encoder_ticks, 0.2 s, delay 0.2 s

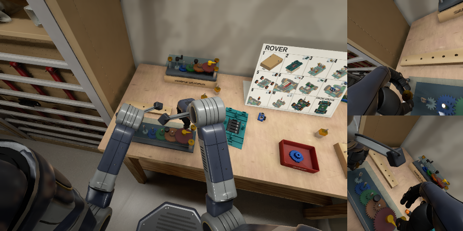R joints -58 26 27 104 -14 -90 0, 440 47 164, 0 0 -100, 91 42 0, 29, tips 15 25 124, 24 69 125, 6 69 125, -10 40 66, -21 39 60. L joints 66 6 -73 111 -21 -87 45, 435 257 82, -1 0 -100, -77 -64 1, 18, tips 16 -31 124, 24 -63 124, 6 -63 124, -10 -40 59, -21 -40 54. Torso joints 655. Base. Head 12 55. Camera 102 16 685, 56 12 -82, 21 -98 0
1386,2340,2352,3234,1886,1029,2051,29,15,25,124,24,69,125,6,69,125,-10,40,66,-21,39,60,2794,2120,1221,3310,1813,1054,2556,18,16,-31,124,24,-63,124,6,-63,124,-10,-40,59,-21,-40,54,655,0,0,2048,2185,2674

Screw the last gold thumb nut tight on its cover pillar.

1388,2341,2352,3232,1886,1029,2050,29,15,24,124,23,69,125,6,69,125,-10,40,66,-22,39,60,2924,2036,1328,3333,2115,1183,1927,2,16,-50,118,23,-55,122,6,-54,121,-10,-42,56,-21,-42,51,655,0,0,2048,2184,2673
